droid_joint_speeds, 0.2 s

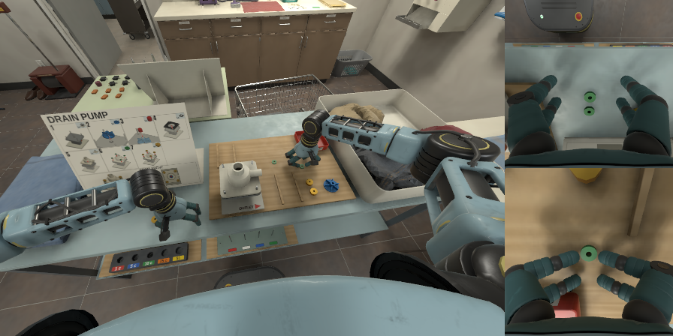R joints 74 48 -94 82 81 -73 -54, 519 -278 8, 0 0 -100, 0 100 0, 21, tips 19 -18 109, 19 19 109, -19 18 109, -19 -18 109. L joints 61 61 -87 128 64 -81 -21, 343 192 25, 0 0 -100, 1 100 0, 88, tips 19 52 131, 19 -52 131, -19 -51 131, -19 51 131. Torso joints 713. Base. Head -9 54. Camera 126 -11 583, 57 -9 -82, -15 -99 0

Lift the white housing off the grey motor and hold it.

[0.17, 0.13, 0.08, 0.23, 0.07, -0.24, -0.13, 0.82, 0.000, 0.000, 0.000, 0.000, 0.000, 0.000, 0.000, 0.000, 0.000, 0.000, 0.000, 0.000, 0.29, -0.14, 0.18, 0.08, 0.37, -0.32, -0.47, 0.21, 0.000, 0.000, 0.000, 0.000, 0.000, 0.000, 0.000, 0.000, 0.000, 0.000, 0.000, 0.000, 0.000, 0.000, 0.000, 0.00, 0.00, 0.00]
